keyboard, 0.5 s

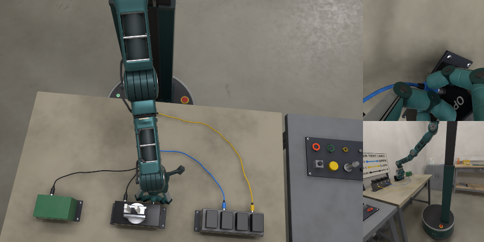R -44 1172 166, -4 94 -35, -10 -35 -93, 21, tips 0 30 104, 12 7 132, -11 7 132. Base. Camera 2020, 4 93 36, 100 -4 0

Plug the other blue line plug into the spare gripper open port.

> d1 r2 s2 q1 x15
